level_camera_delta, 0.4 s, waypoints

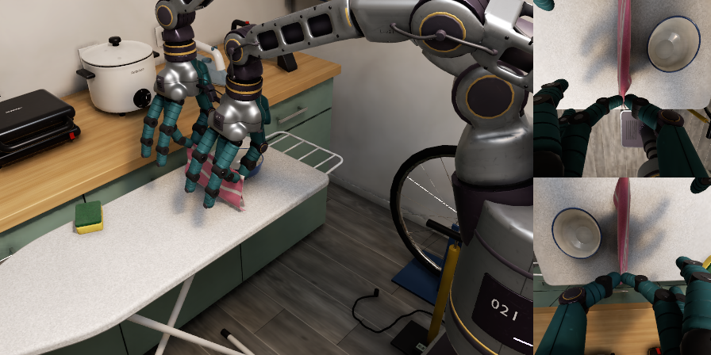R -229 697 1232, 1 100 -7, -72 -4 -70, 0, tips 0 -17 230, 37 124 232, 0 9 232, -37 125 232. L -89 712 1076, -11 99 6, 72 3 69, 0, tips 0 18 232, 37 -124 232, 0 -9 232, -37 -124 233. Camera 1709, -1 56 83, 100 2 0

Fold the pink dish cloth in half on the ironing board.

R500500500500500500500t500521491i500501500m500468483r500500500 L500500500500500500500t500486494i500500500m500514494r500500500
